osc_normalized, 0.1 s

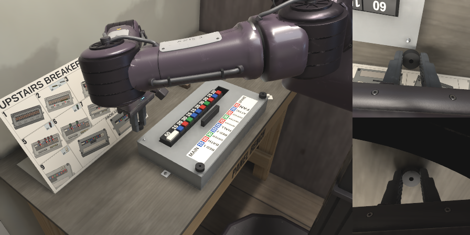R 394 -620 840, 0 0 -100, -92 -38 0, 25. L 479 204 954, 0 0 -100, -7 100 0, 24. Base. Camera -24 693 1572, 45 -61 -65, -81 -59 -1

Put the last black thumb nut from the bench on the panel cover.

[0.001, 0.003, 0.012, 0.000, 0.000, 0.000, 0.99, -0.002, -0.005, -0.027, 0.001, 0.002, 0.044, 1.00, 0.000, 0.000, 0.000]
